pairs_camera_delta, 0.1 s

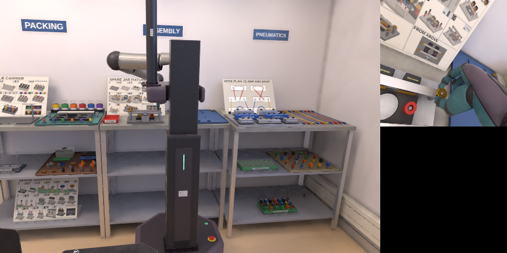R -218 -132 2004, -3 97 25, 10 -24 96, 7, tips 17 33 124, 21 64 125, 7 45 62, -11 43 56, -22 42 51. Base. Camera 472, 3 -97 -25

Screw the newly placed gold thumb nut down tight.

position x=+2 y=+0 z=+0 rotation rx=+0.4 ry=+1.9 rz=+0.5 grip=-7 thumb thumb_x=+8 thumb_y=+32 thumb_z=-15 index index_x=+0 index_y=-29 index_z=-13 middle middle_x=+0 middle_y=+0 middle_z=+0 ring ring_x=+0 ring_y=+0 ring_z=+0 little little_x=+0 little_y=+0 little_z=+0 | base forward=+0 left=+0 turn_left=+0.0
